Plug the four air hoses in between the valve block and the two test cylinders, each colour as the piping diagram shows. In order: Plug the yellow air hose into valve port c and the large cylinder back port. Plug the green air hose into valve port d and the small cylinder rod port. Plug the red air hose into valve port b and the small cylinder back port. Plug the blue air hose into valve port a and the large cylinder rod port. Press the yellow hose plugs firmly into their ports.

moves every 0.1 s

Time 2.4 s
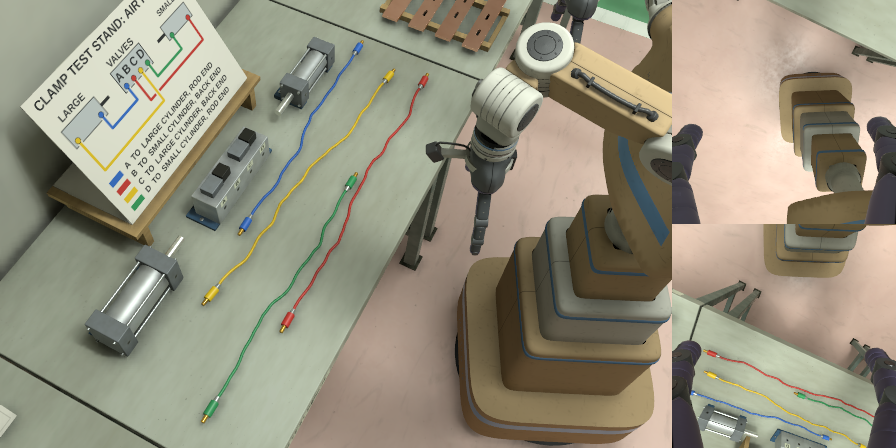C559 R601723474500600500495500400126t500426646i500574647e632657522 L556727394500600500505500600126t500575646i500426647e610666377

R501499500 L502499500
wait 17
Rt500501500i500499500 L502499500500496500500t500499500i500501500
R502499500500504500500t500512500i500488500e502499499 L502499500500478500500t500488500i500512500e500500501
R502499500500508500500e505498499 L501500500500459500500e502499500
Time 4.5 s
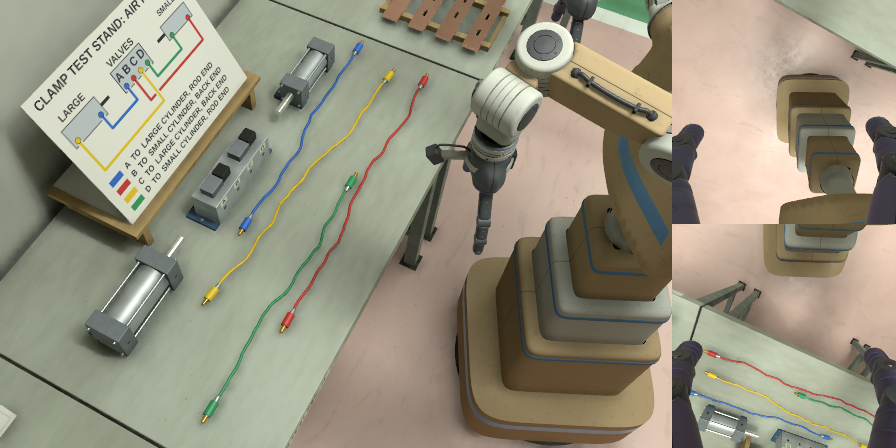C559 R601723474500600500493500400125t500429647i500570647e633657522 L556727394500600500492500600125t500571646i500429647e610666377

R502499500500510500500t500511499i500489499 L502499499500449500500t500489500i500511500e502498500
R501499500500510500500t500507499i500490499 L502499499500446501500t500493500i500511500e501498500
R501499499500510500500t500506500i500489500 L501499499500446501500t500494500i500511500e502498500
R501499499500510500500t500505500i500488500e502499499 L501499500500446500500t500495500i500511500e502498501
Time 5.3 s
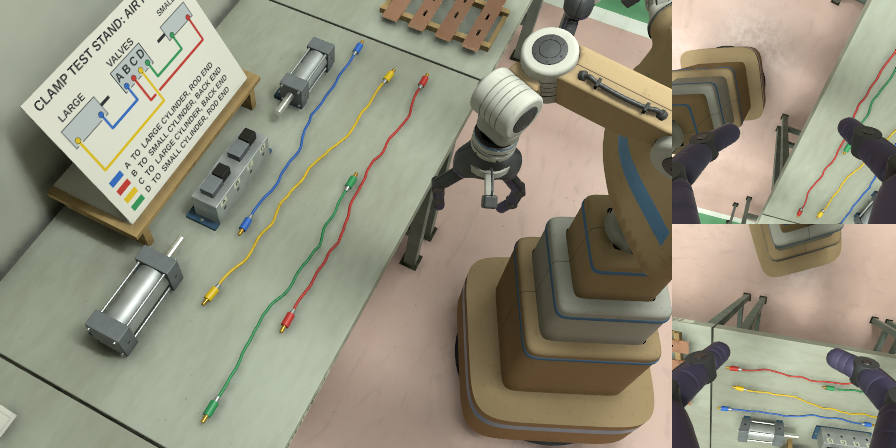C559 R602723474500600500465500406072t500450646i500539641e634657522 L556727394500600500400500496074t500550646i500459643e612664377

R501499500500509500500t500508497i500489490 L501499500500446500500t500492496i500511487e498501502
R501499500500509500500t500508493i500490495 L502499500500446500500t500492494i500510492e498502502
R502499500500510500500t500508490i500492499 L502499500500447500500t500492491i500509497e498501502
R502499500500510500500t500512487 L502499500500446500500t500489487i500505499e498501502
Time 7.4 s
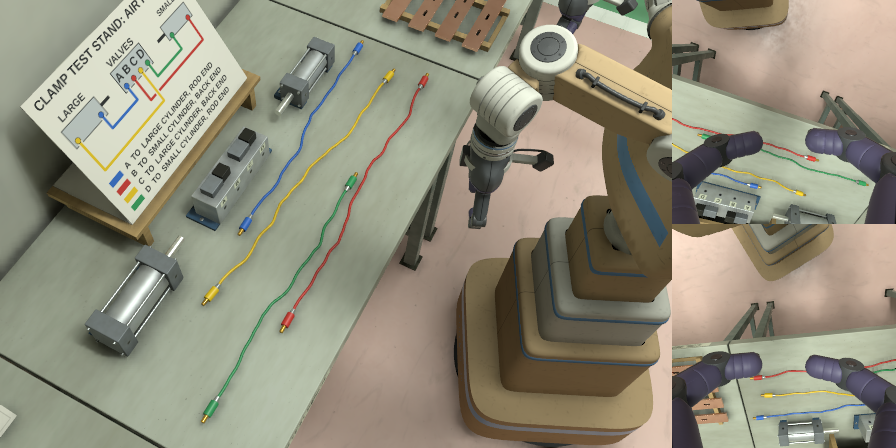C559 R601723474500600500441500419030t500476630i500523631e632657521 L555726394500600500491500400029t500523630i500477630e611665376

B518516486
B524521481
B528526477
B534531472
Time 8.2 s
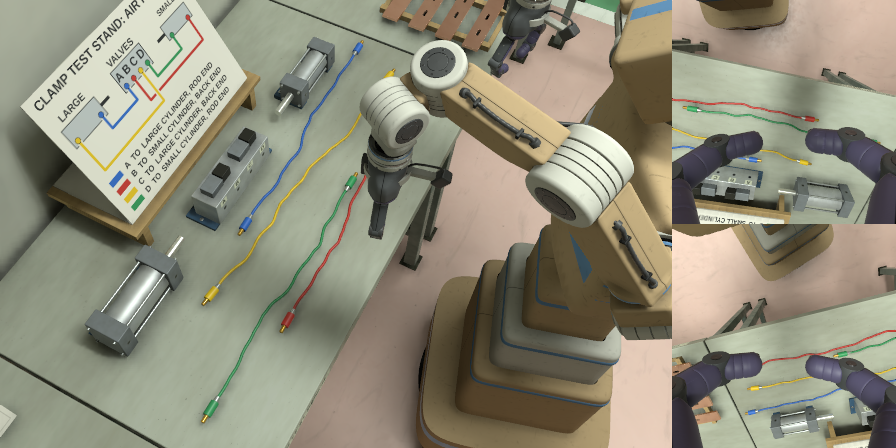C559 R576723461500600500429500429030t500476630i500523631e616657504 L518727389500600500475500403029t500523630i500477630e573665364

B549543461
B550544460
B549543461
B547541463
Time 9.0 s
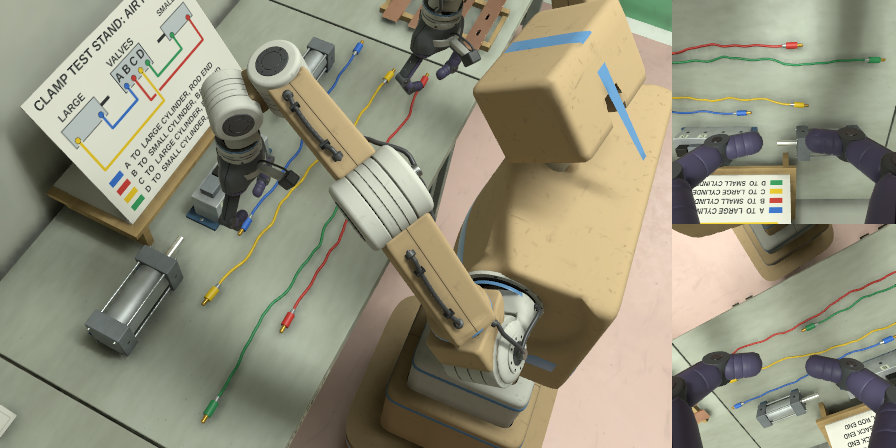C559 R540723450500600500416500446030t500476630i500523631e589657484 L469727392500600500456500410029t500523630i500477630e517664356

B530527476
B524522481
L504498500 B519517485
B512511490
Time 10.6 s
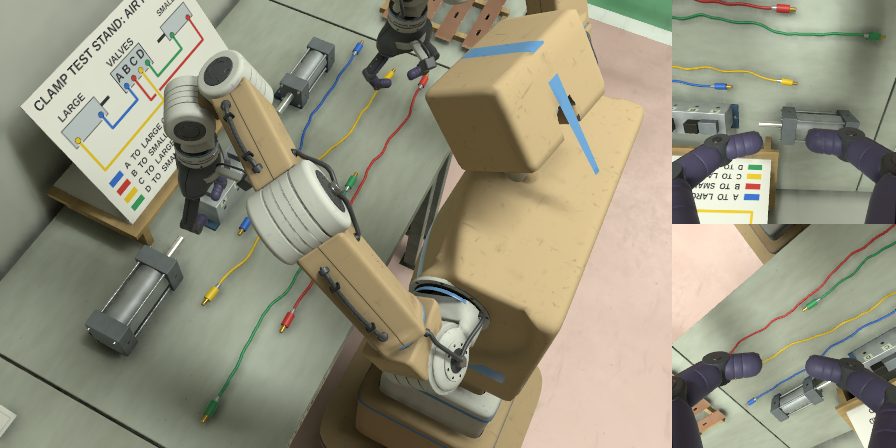C559 R531732460501600504407503463030t500476630i500523631e580659485 L454736395496600498468497405029t500523630i500477630e494666352

R504528535505513500500 L498527499500482505500e484509493
R505528535505513500500 L498528498500482505500
R504529535505512500500 L498529498500483504500
R504530535505512500500 L497529499499483504500
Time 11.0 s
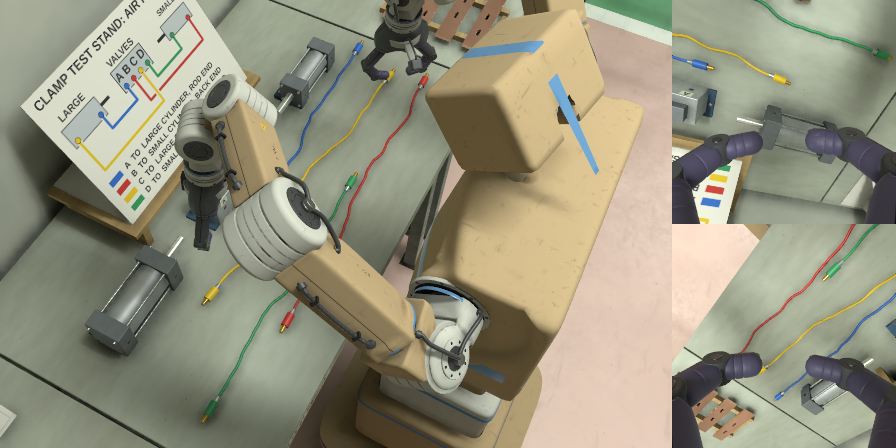C559 R532745475503599510402505481030t500476630i500523631e578665494 L453748394490599495494494400029t500523630i500477630e487670349

R504532536505512501500 L497529499499483505500
R504533536505512501500 L498529498499483505500
R504535537505512500500e493518518 L498531498499483505500
R504535537505512500500e493518516 L497532498499483504500
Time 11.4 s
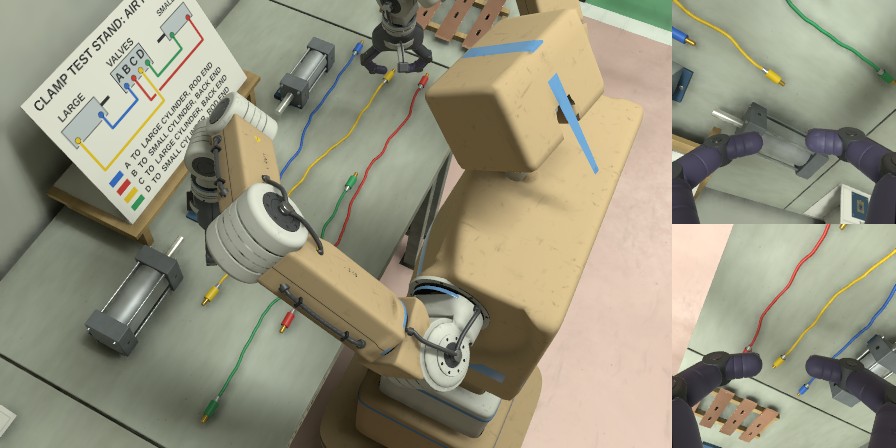C559 R533760491505599516400505499030t500476630i500523631e576672503 L451761394485598490519492402029t500523630i500477630e481677351

R504535538505512500500 L497534499500483504500
R503534538505511500500 L497534499500483505500
R503535538505511501500 L497533498499483505500
R503535538505512501500 L497533498499484505500e493521516
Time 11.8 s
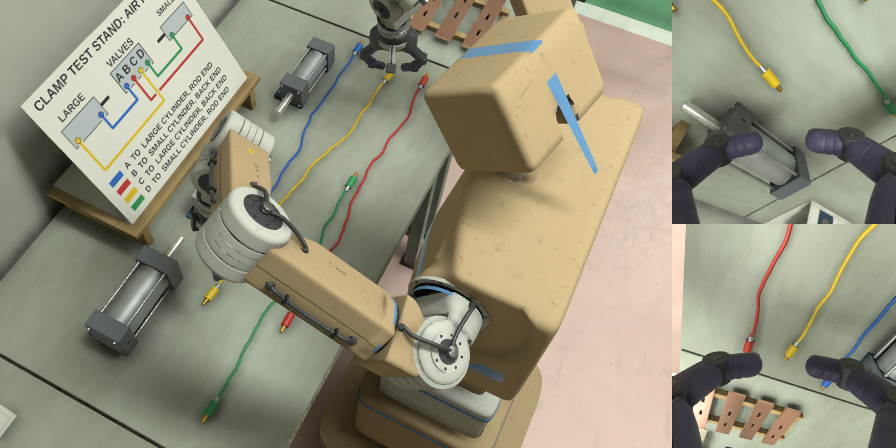C559 R534775508508598520401505516030t500476630i500523631e573682510 L449776394483597484543493410029t500523630i500477630e476686356

R504535538505512501500 L497533498499484505500e494521516
R503534537505512500500 L497532498500483505500e495522516
R503530533506512500500 L498527498500483504500e496523515
R502525528506512501500 L498522498499483504500
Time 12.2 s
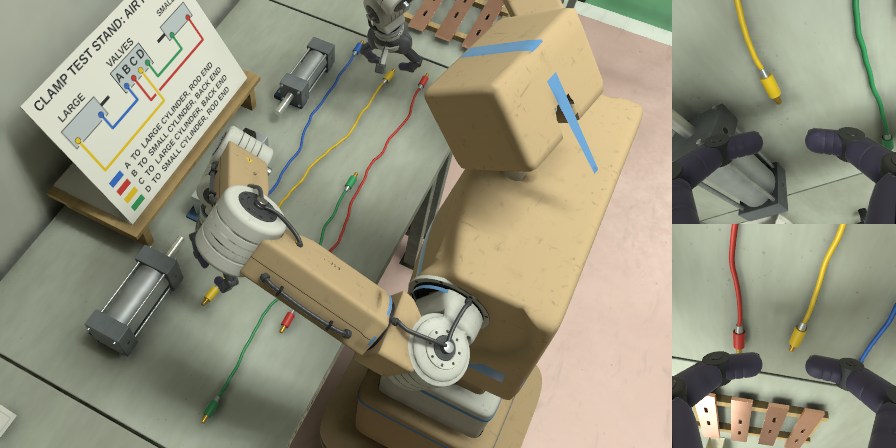C559 R535789523513596525406504533030t500476630i500523631e570692515 L448789393481596478564495424029t500523630i500477630e474695362

R502520525505511501500 L498519498499485504500
R502517524504510501500 L498519498500486505500
R502512521504510500500 L498515498500485505500
R501507516505511500500 L499509498499484504500
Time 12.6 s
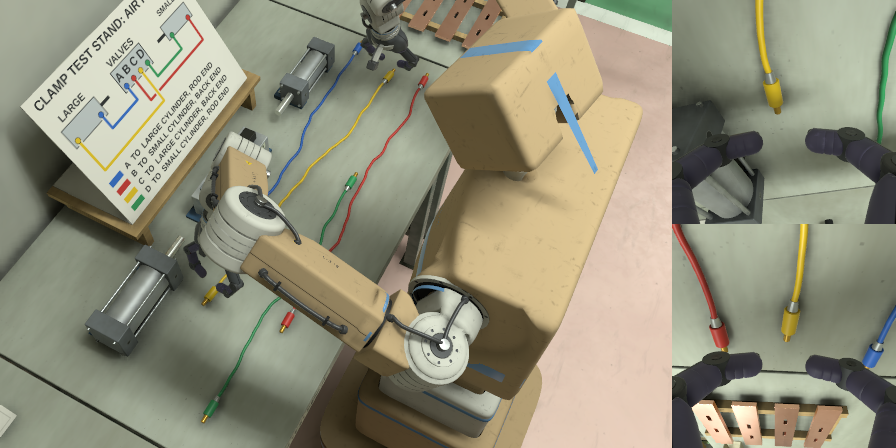C559 R535796533517595528412502548030t500476630i500523631e567698517 L446796393481594473580499440029t500523630i500477630e474702367

R501503508 L500504498500489503500
R501500502502503501500
L501499498500500500500
hold
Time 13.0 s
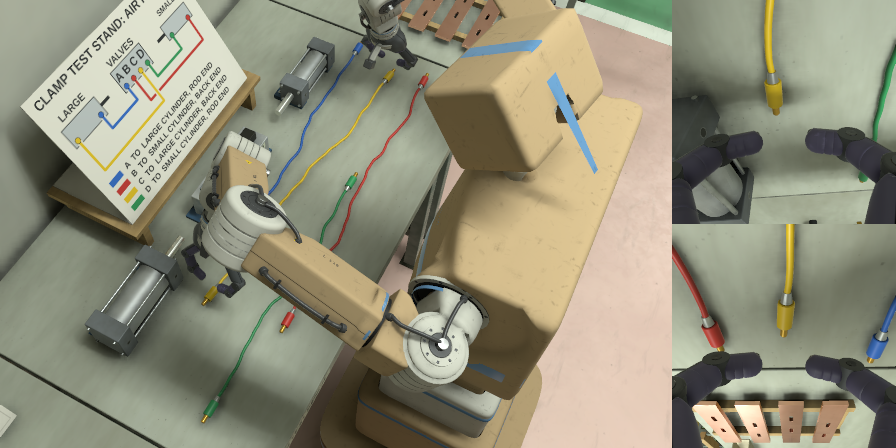C559 R535797535518594529415500552030t500476630i500523631e566700517 L446797393481594471583500445029t500523630i500477630e474704368

hold
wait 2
R501497498
R501496497 L500498498
hold
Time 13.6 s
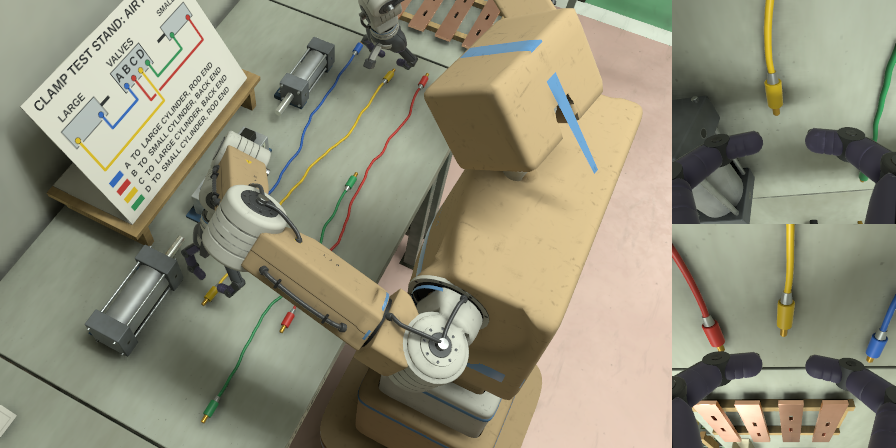C559 R535797535518594529415500552030t500476630i500523631e566699517 L446797393481594471583500445029t500523630i500477630e474704369

L500499498
hold
hold
R499511498500501500500 L499511500
R499524497e491524504 L497523502501499500500
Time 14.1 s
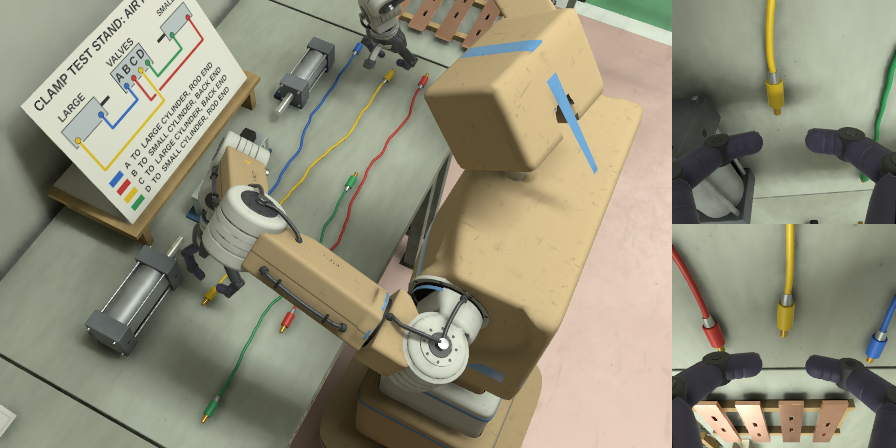C559 R535798534518594529415500552030t500476630i500523631e566700517 L446798393481594471583500445029t500523630i500477630e474706369

R499529497500501499500 L496528502
R500524498500501500500 L498524501
R500520497e495520502 L500520499
R501514498e498519503 L501515498
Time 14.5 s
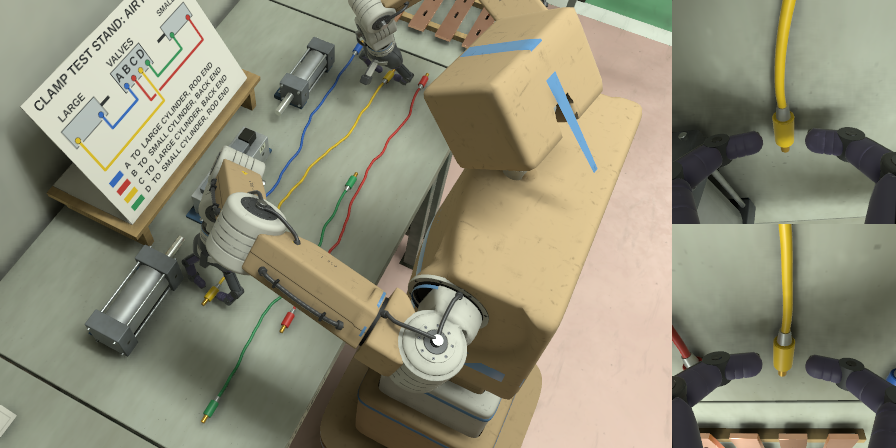C559 R535810534519594529416501554030t500476630i500523631e563710518 L444809394482594471584500446029t500523630i500477630e474714372

R501507499 L501508499
hold
hold
L501499498
Rt500504500i500495500 Lt500497500i500505500
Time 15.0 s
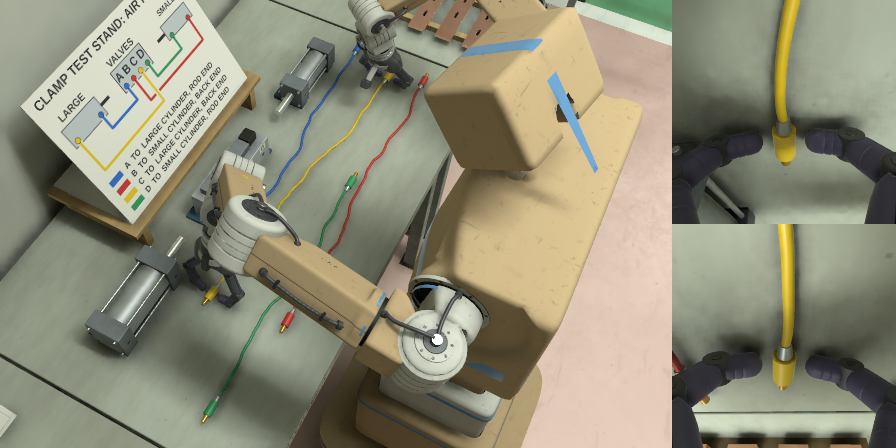C559 R535812534518594529416500554030t500476630i500523631e563712519 L444812394482594472584500446029t500523630i500477630e474715372

hold
Rt500504500i500495500 Lt500497500
Rt500503500i500495500 Lt500497500i500505500
Rt500503500i500495500 Lt500497500i500504500
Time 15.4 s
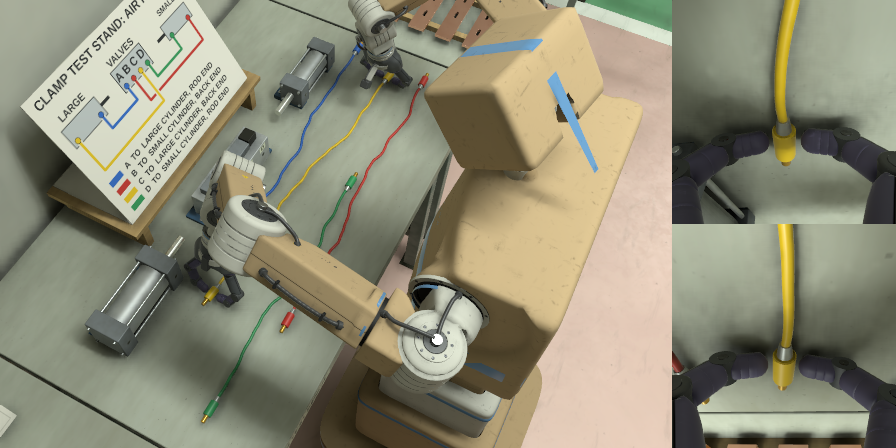C559 R535812534518594529416500554020t500481630i500518631e563712519 L444812394482594472584500446021t500520630i500482630e474716372

Rt500503500i500495500 Lt500497500i500505500
Rt500503500i500495500 Lt500497500i500505500
Rt500503500i500495500 Lt500496500i500505500
Rt500502498i500495497 Lt500501500i500500501
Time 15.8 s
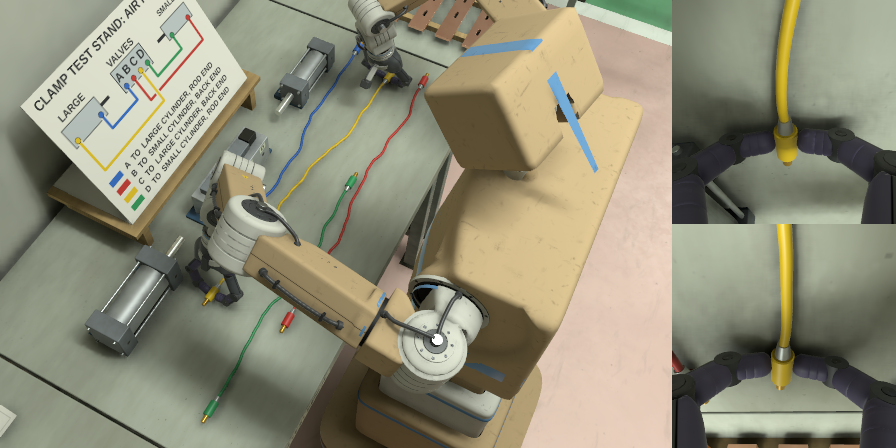C559 R535812534518594529416500554013t500484630i500513631e563712519 L444812394482594472584500446013t500517630i500487631e474715372

Rt500510493i500483489 Lt500494496i500511493
Rt500517487i500474479 Lt500486491i500522484
Rt500519487i500473478 Lt500480486i500528476
R501496498t500519488i500472479 L501497498t500482488i500526480
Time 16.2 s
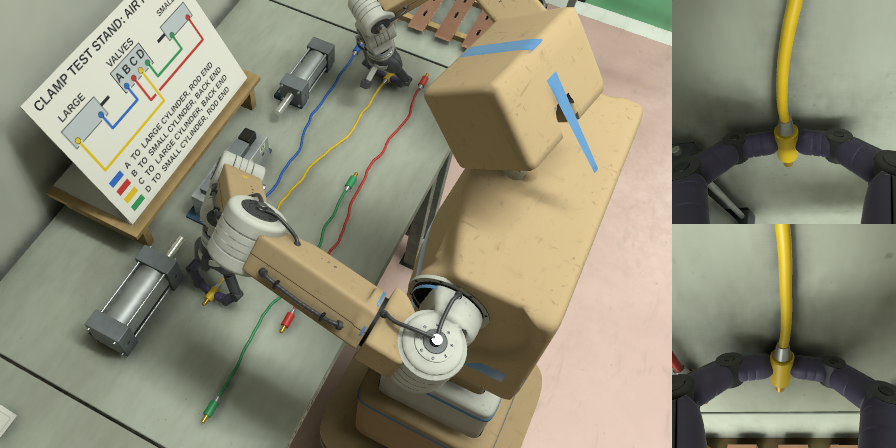C559 R535812534518594529416500554009t500485628i500511629e563712519 L444812394482594472584500446009t500515628i500489629e474716372

R501487498500497500500 L502487498500503501500t500481488i500528479
R500475497500493501500 L503475499500506501500t500483490i500527481
R499461496500490501500i500471478 L504461500500509500500t500486492i500523485e503470494
R499452495500488501500 L505452500500511499500t500490494i500518489e505463491
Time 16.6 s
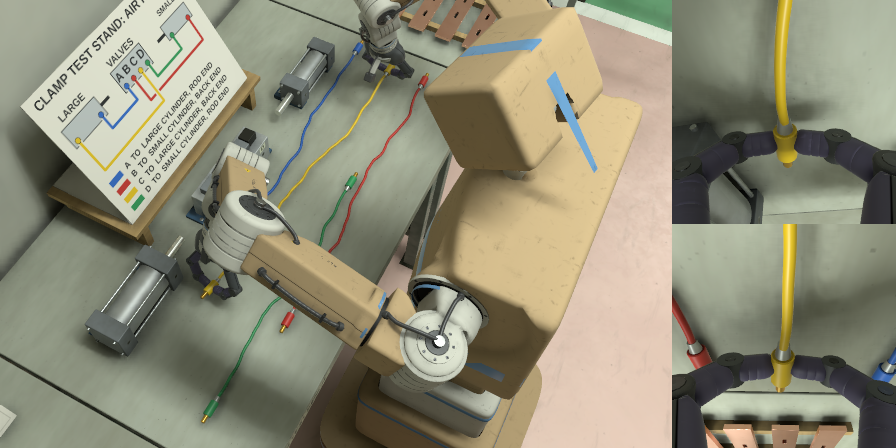C559 R534803533515594530411499546009t500486629i500511630e567707520 L445803395479594473579501439009t500514629i500489630e474708370

R499446495500485502500 L505447500500513500500t500491496i500516491e507461490
R499444495499483502500e521465495 L506446500500515500500t500489494i500519488e509462488
R497442493499482501500e520462490 L506444499500516499500t500486492i500521486e511462486
R495444489500482501500e516462485 L505446495499515499500t500484490i500524483e515461485
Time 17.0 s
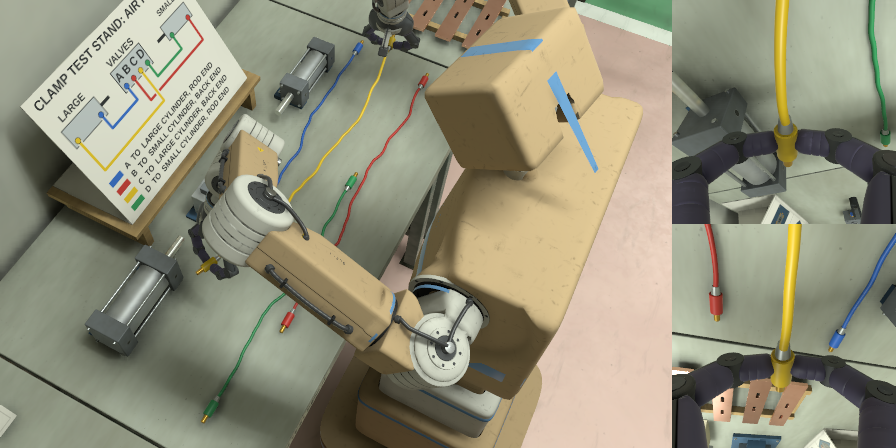C559 R533780532504595531403497524008t500486629i500511630e577692518 L447780396473594479565501424009t500515629i500489630e477690363

R489452480500483501500e509465482 L502455489499515500500t500482488i500526480e515464481
R485463471499484501500e500474482 L499467482500515500500t500481487i500529477e509473475
R478476462499483501500e491483484 L496478479500515499500
R473487455499483502500e483489485 L495486478500515499500
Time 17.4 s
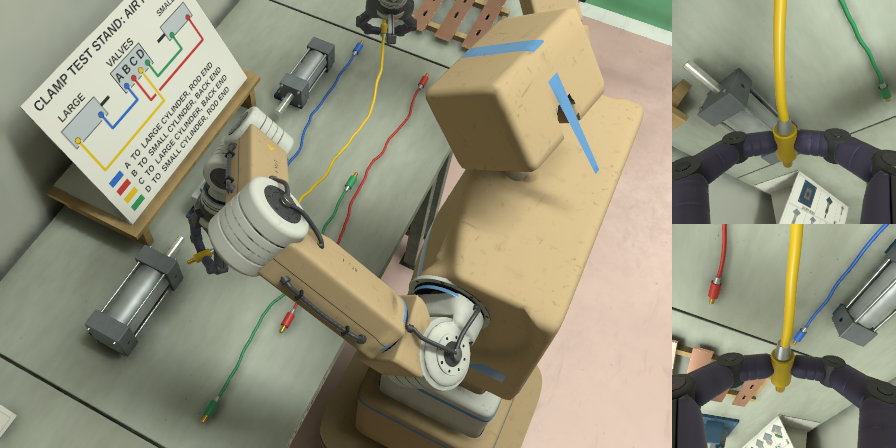C559 R527765521494595531400494499008t500486629i500511630e579680511 L447766390469594485546501411008t500514629i500489630e481678352

R471495451499483502500e476492484 L494492477499515500500t500484490i500525482e493496470
R471498450499484502500e473494482 L494495476500514500500t500488492i500521486
R471499449499485502500e471495480 L493497474500513500500t500491495i500516490
R472499450499485502500e472497479 L493499472500513500500
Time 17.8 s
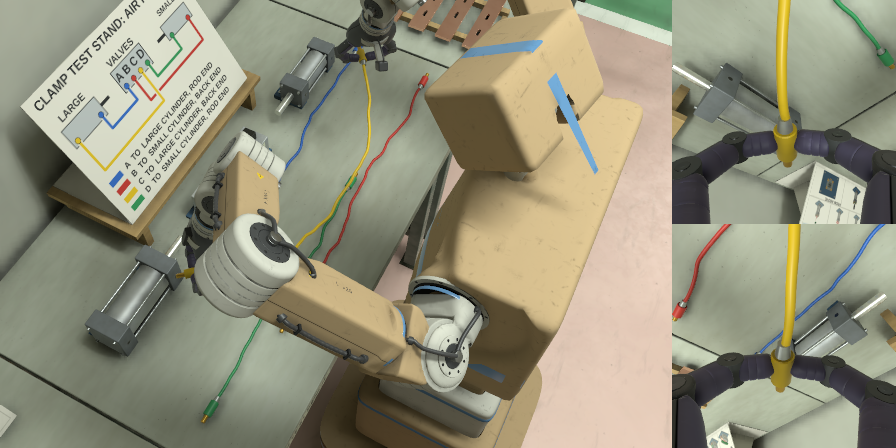C559 R515764500485595528403492476008t500486629i500511630e569677503 L444764381467594491527501404009t500515629i500489630e479676338

R471499449499484502500e472498477 L493499472499513500500
R471499451499485502500e473499476 L493499473499513500500
R471499451499485502500e473500474 L493499474500513500500
R472499452499485502500 L494501476500513500500e496511466
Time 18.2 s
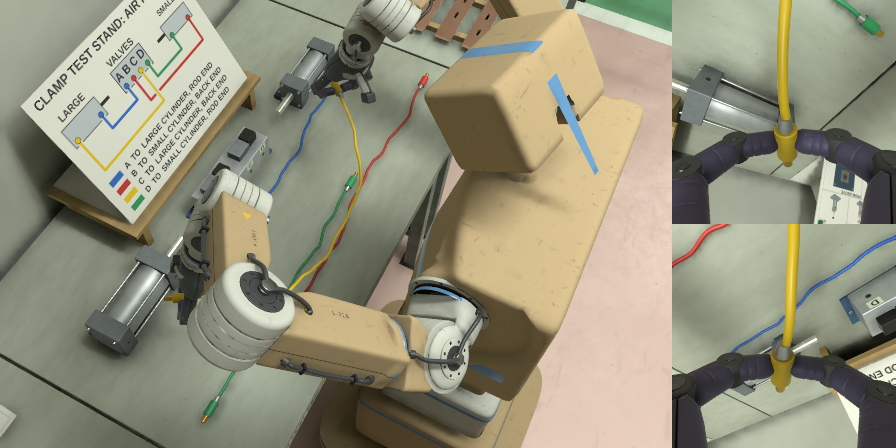C559 R502764479478595523411490455008t500486629i500511630e558675492 L441764369466594498508500400009t500515630i500489630e479677323

R471500452499484503500 L493503478500514500500
R472503455499483503500 L492506480500515500500t500488493i500519488e494519469
R472512462499483502500 L489512481500515500500e492524471
R472522470499484502500 L487520483499514500500t500486491i500521485e490530475
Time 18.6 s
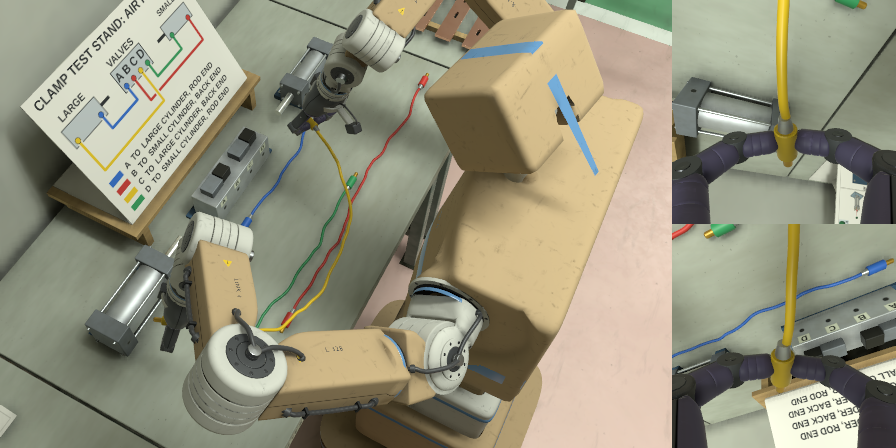C559 R490766460471594516424488436008t500486629i500511630e548678481 L437767360467594505486501401009t500515630i500489630e477685309

R472535481499484503500 L484531490499513500500t500484490i500524482e485538484
R473544490499484503500 L481541496500514500500e483545488
R476547498499484503500 L481545501500514501500t500483488i500526479e485542494
R480547501499484503500 L482546503500513501500t500481487i500529477e487539499
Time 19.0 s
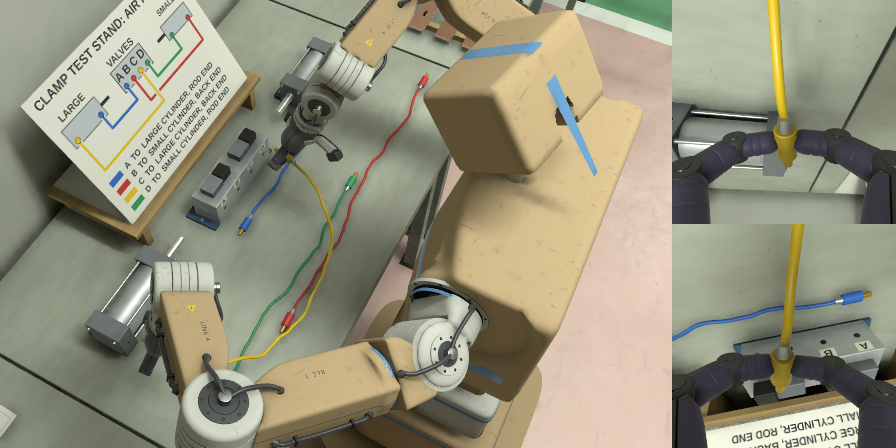C559 R478784453466594508441485420008t500486629i500511630e538690479 L429784358469594511467500406009t500514629i500489630e471701303

R483543504499488503500 L485542505500510501500
R486538505499492502500 L487538506501507501500
R489532506500495502500e491533506 L490530507501505501500
R493524506500496501500e494531508 L493522506500504501500
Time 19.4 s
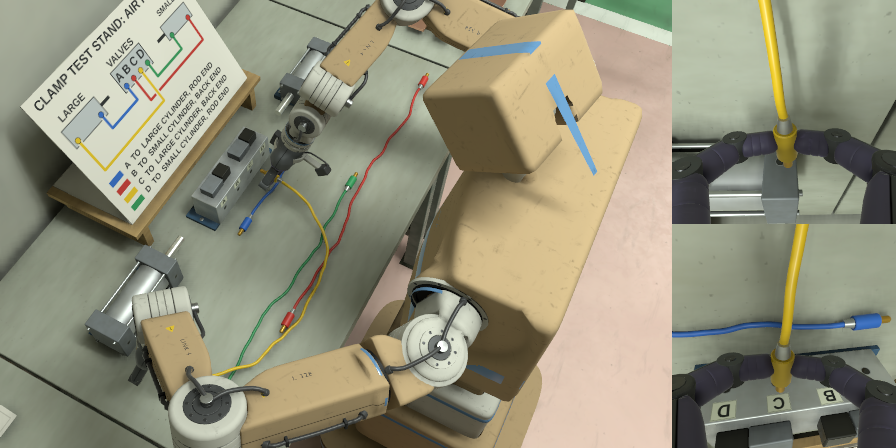C559 R471800453463593502453483413008t500486629i500511630e533704480 L423801359470594515456500410008t500514629i500489630e467712306

R497514505e497521506 L497513504
Re499508502
R502499501500500501500 Lt500483489i500527479
L502497501501500500500t500486491i500523483
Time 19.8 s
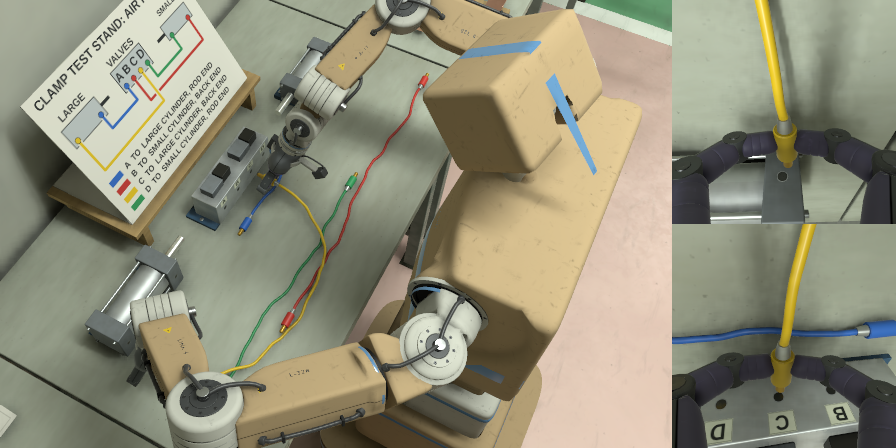C559 R470804455462593501455483412008t500486629i500511630e533708482 L421804360470594515454500411008t500514629i500489630e467714307

L501498501t500490494i500518488
Lt500492496i500515491
Ri500471476
hold
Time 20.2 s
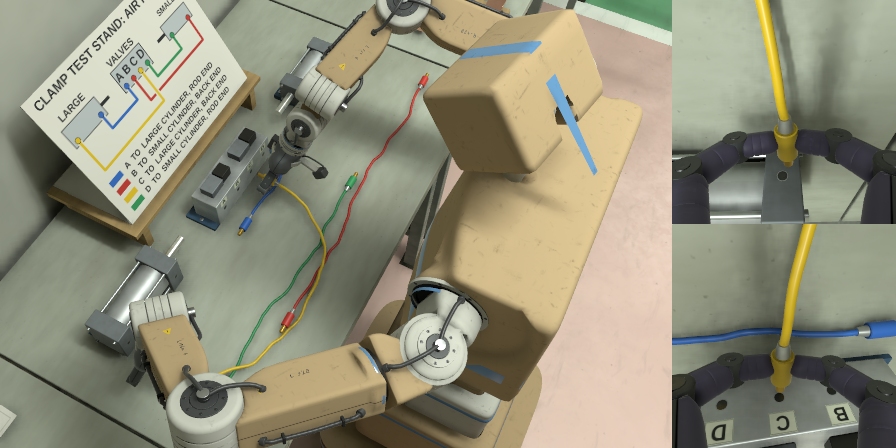C559 R470804455462593501455483412008t500486629i500511630e533708482 L421804360470594516454500411009t500515630i500489630e467714307

L502497501
R503499502 L503497503
hold
hold
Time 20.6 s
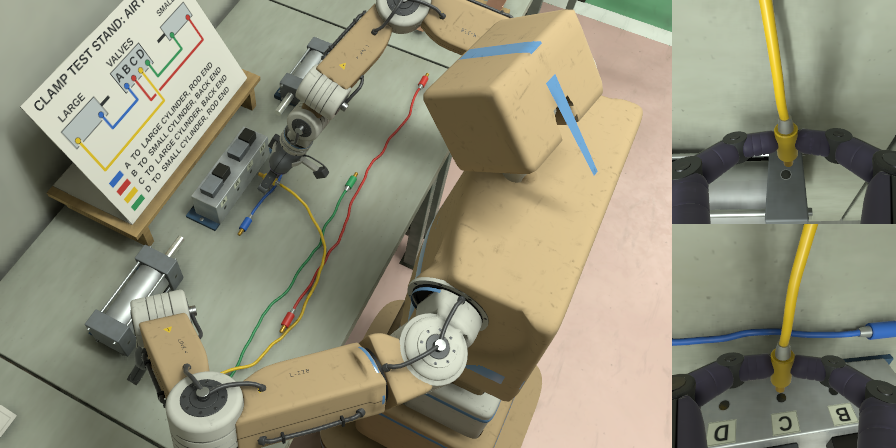C559 R470804455462593501455483412008t500486629i500511630e533708483 L422804361470594516454500411009t500515630i500489630e466713307

hold
R498498502499499499500 L498498502499501499500
R495498503499498498500 L495497505499502498500
R493498504499498498500 L493497507499502498500
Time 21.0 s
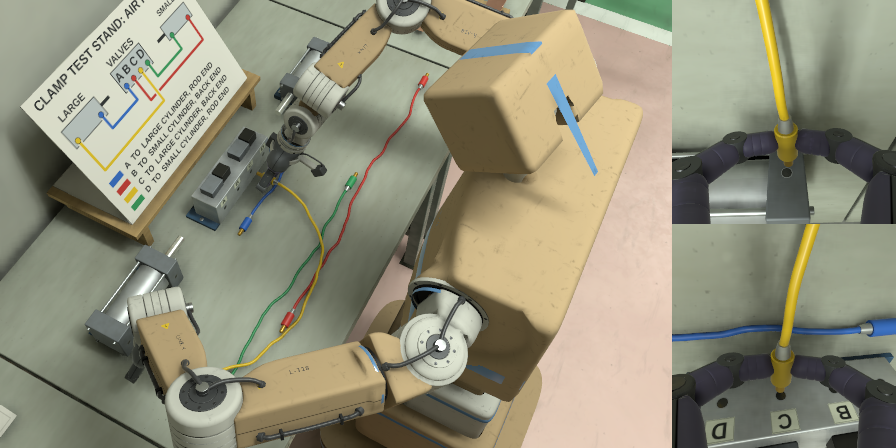C559 R469804456464593500456483412008t500486629i500511630e533709483 L420804362472595516453501412009t500515630i500489630e466713309

R493498504499498498500 L493497506
R494498504 L494497504
R496499504 L496498503500500500500
R496499504 L496499504
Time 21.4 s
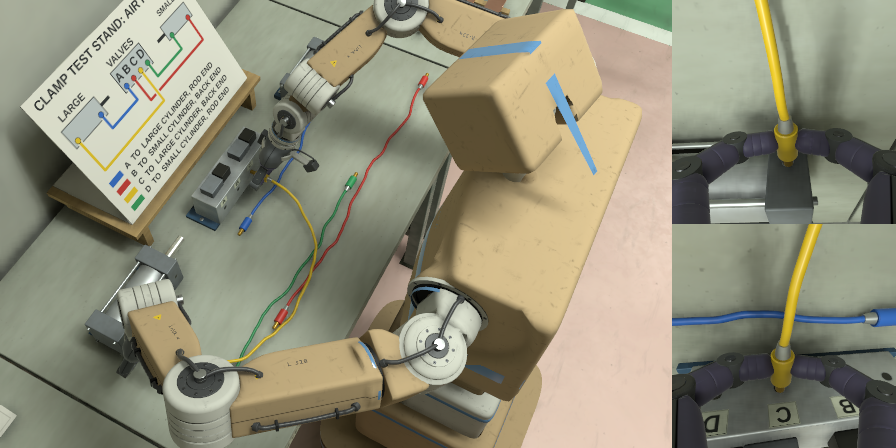C559 R466804457466594499457483411008t500486629i500511630e532710481 L417804364473595515452501412009t500515630i500489630e465713313

R495499504 L495499504
Lt500490494i500516490
L497498503t500488492i500519487
Lt500486491i500521485
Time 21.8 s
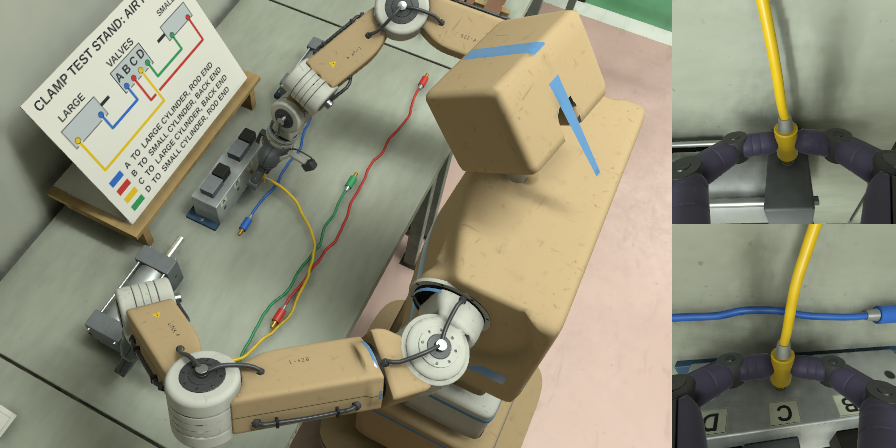C559 R465804457466594499457483411008t500486629i500511630e532711481 L416804364473595515452501412009t500515629i500489630e464714314

Lt500484490i500524482
Lt500483489i500526479
Lt500481487i500528476
R497498503 L498497502
